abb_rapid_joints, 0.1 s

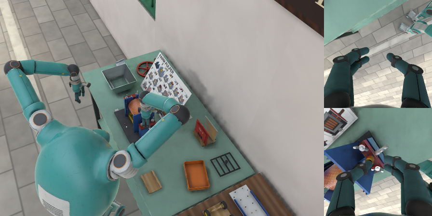R joints 122 54 -110 110 105 -60 -132, 442 -114 173, 6 1 -100, -91 -42 -6, 26, tips 0 -22 145, 12 22 147, -12 21 147. L joints 118 90 -115 117 -78 67 -112, 402 341 169, 0 0 -100, -90 -43 0, 39, tips 0 29 145, 12 -28 147, -12 -28 147. Torso joints 468. Base. Camera -465 -634 1581, 57 27 -77, 47 -88 4
T_ROB_R: MoveAbsJ [122.1,54.2,-110.0,110.3,105.0,-60.4,-132.4], vmax, fine, tool0;
T_ROB_R: g_MoveTo 25.8;
T_ROB_R: Set_thumb [0.0,-21.7,144.9];
T_ROB_R: Set_index [11.5,21.5,146.6];
T_ROB_R: Set_middle [-11.5,20.9,146.7];
T_ROB_L: MoveAbsJ [117.5,90.2,-115.3,117.0,-77.9,66.9,-111.5], vmax, fine, tool0;
T_ROB_L: g_MoveTo 39.3;
T_ROB_L: Set_thumb [0.0,28.5,145.0];
T_ROB_L: Set_index [11.5,-27.9,146.9];
T_ROB_L: Set_middle [-11.5,-27.9,146.5];
Set_torso [468.3];
Set_base [0.0,0.0,0.0];

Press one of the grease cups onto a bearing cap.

T_ROB_R: MoveAbsJ [121.2,53.7,-110.2,109.9,104.3,-59.9,-132.3], vmax, fine, tool0;
T_ROB_R: g_MoveTo 26.3;
T_ROB_R: Set_thumb [0.0,-22.9,145.7];
T_ROB_R: Set_index [11.5,21.8,146.6];
T_ROB_R: Set_middle [-11.5,21.0,146.6];
T_ROB_L: MoveAbsJ [117.5,90.1,-115.3,116.8,-77.8,66.9,-111.6], vmax, fine, tool0;
T_ROB_L: g_MoveTo 39.7;
T_ROB_L: Set_thumb [0.0,28.8,145.0];
T_ROB_L: Set_index [11.5,-28.4,146.7];
T_ROB_L: Set_middle [-11.5,-28.1,146.4];
Set_base [-0.1,0.1,0.0];
